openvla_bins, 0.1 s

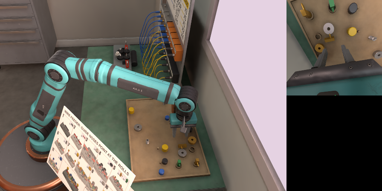R 169 176 1145, -2 72 69, -100 4 -7, 46. Base. Camera 1018, 2 -70 -71

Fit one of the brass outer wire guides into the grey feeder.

130 132 130 127 129 128 106 128 128 128
